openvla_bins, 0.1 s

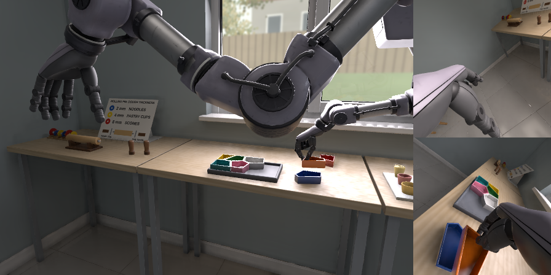R 408 84 1107, 4 98 21, -87 -6 49, 0, tips 15 40 124, 21 54 125, 5 53 125, -12 42 56, -28 39 51. L -255 -45 534, 1 97 23, 88 10 -46, 96, tips 15 12 123, 26 -105 124, 5 -106 125, -16 -106 122, -40 -102 103. Base. Camera 429, -1 -97 -23

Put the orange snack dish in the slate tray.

123 128 129 127 115 125 0 128 128 128 128 128 128 128 128 128 128 128 128 128 128 128 128 128 128 128 128 128 255 128 128 128 128 128 128 128 128 128 128 128 128 128 128 128 128 128 128
